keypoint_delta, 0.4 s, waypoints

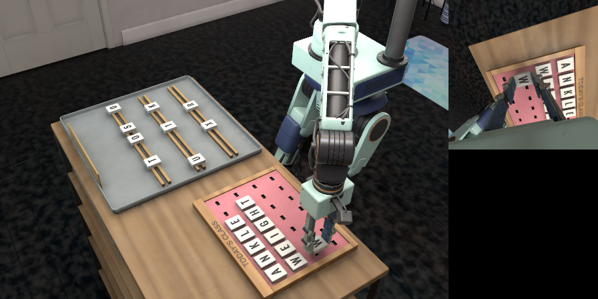R 204 887 697, 0 100 0, -86 0 -52, 41. Base. Camera 957, -1 66 75, 100 1 0

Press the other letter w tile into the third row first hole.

R500509500491500494509500505 B500500500
